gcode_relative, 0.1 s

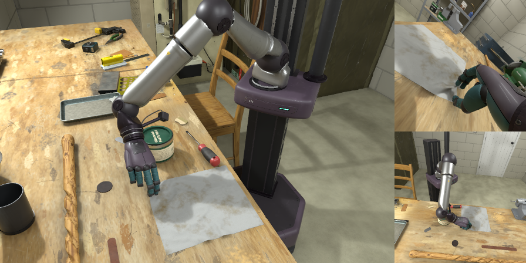R 618 -174 819, 20 19 -96, 64 72 27, 24, tips 16 30 123, 24 69 125, 6 69 126, -10 40 66, -21 39 60. Camera 1119 195 1439, -74 -34 -57, -42 91 1

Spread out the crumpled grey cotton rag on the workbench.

G91 G1 X0.4 Y-0.2 Z-1.2 A-2.7 B2.5 C-0.2 S32.5
